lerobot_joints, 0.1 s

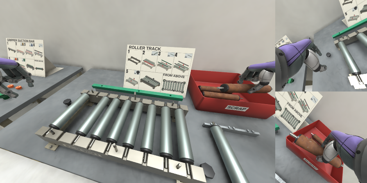R joints 124 84 -76 91 86 -69 8, 531 -475 966, 0 0 -100, 100 1 0, 20, tips 14 22 124, 14 69 125, 7 45 63, -10 43 56. L joints 133 91 -74 114 86 -79 23, 458 404 1012, 0 0 -100, -100 0 0, 26, tips 15 -18 124, 15 -76 125, 7 -43 74, -10 -40 66. Torso joints 313. Base. Head 0 39. Camera 202 0 1205, 78 0 -63, 0 -100 0
{"right_j1.pos": 124.4, "right_j2.pos": 83.7, "right_j3.pos": -75.5, "right_j4.pos": 91.3, "right_j5.pos": 85.8, "right_j6.pos": -68.5, "right_j7.pos": 7.7, "right_grip.pos": 21, "right_thumb_x.pos": 13.6, "right_thumb_y.pos": 21.8, "right_thumb_z.pos": 124.1, "right_index_x.pos": 14.4, "right_index_y.pos": 69.4, "right_index_z.pos": 125.1, "right_middle_x.pos": 6.5, "right_middle_y.pos": 44.8, "right_middle_z.pos": 62.8, "right_ring_x.pos": -9.8, "right_ring_y.pos": 43.0, "right_ring_z.pos": 55.8, "left_j1.pos": 133.4, "left_j2.pos": 91.5, "left_j3.pos": -74.3, "left_j4.pos": 114.3, "left_j5.pos": 85.8, "left_j6.pos": -79.1, "left_j7.pos": 23.3, "left_grip.pos": 27, "left_thumb_x.pos": 14.9, "left_thumb_y.pos": -18.4, "left_thumb_z.pos": 124.4, "left_index_x.pos": 15.1, "left_index_y.pos": -75.7, "left_index_z.pos": 125.0, "left_middle_x.pos": 6.5, "left_middle_y.pos": -43.3, "left_middle_z.pos": 74.1, "left_ring_x.pos": -10.2, "left_ring_y.pos": -40.3, "left_ring_z.pos": 66.1, "t1.pos": 312.9, "forward.pos": 0.0, "left.pos": 0.0, "turn_left.pos": 0.0, "pan.pos": 0.0, "tilt.pos": 38.8}

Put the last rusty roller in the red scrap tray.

{"right_j1.pos": 123.8, "right_j2.pos": 79.4, "right_j3.pos": -76.5, "right_j4.pos": 85.4, "right_j5.pos": 80.5, "right_j6.pos": -66.9, "right_j7.pos": 13.9, "right_grip.pos": 6, "right_thumb_x.pos": 16.0, "right_thumb_y.pos": 50.6, "right_thumb_z.pos": 115.2, "right_index_x.pos": 19.4, "right_index_y.pos": 42.3, "right_index_z.pos": 115.5, "right_middle_x.pos": 6.6, "right_middle_y.pos": 44.9, "right_middle_z.pos": 62.9, "right_ring_x.pos": -9.8, "right_ring_y.pos": 43.1, "right_ring_z.pos": 55.8, "left_j1.pos": 133.9, "left_j2.pos": 91.3, "left_j3.pos": -74.0, "left_j4.pos": 114.2, "left_j5.pos": 86.1, "left_j6.pos": -79.7, "left_j7.pos": 23.2, "left_grip.pos": 27, "left_thumb_x.pos": 14.9, "left_thumb_y.pos": -18.5, "left_thumb_z.pos": 124.4, "left_index_x.pos": 15.1, "left_index_y.pos": -75.8, "left_index_z.pos": 125.0, "left_middle_x.pos": 6.5, "left_middle_y.pos": -43.3, "left_middle_z.pos": 74.2, "left_ring_x.pos": -10.2, "left_ring_y.pos": -40.3, "left_ring_z.pos": 65.6, "t1.pos": 309.5, "forward.pos": -0.1, "left.pos": 0.2, "turn_left.pos": 0.0, "pan.pos": 0.0, "tilt.pos": 38.9}
